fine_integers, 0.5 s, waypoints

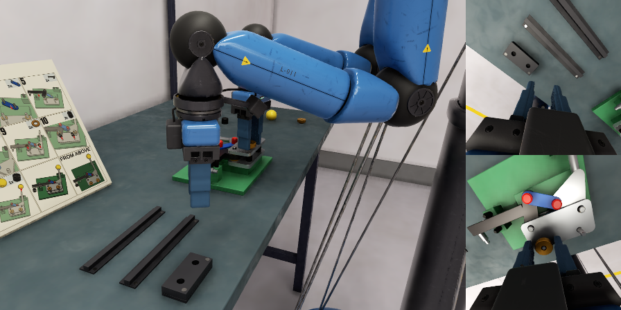R 333 44 91, 0 0 -100, -16 -99 0, 38. L 287 361 115, 0 0 -100, 57 -82 0, 32. Base. Camera 36 795 379, 38 -85 -37, -91 -42 3
33308,4366,9125,-31307,2466,-51,3820,28710,36123,11496,-29990,-9342,-81,3224,0,0,0

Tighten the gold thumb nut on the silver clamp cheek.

33318,4300,9063,-28636,-13041,-44,3820,28716,36120,11495,-29996,-9346,-95,3224,-11,-3,0
